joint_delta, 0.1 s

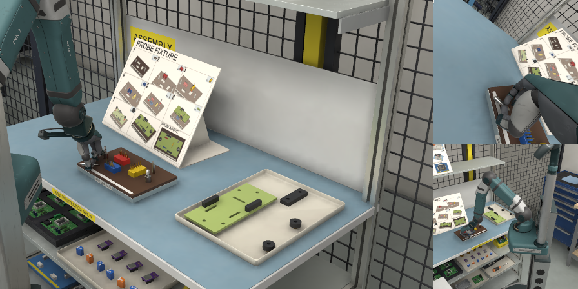R joints 16 43 127 -28 -10, 512 -123 871, -1 -10 -99, 99 -15 0, 0, tips 18 35 106, 19 55 107, 7 43 73. Torso joints 718. Base. Camera -906 -447 1608, 91 -1 -42, 0 -100 1

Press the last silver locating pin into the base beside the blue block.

R500501499500500501t500503499i500497500m500500497 B500500500
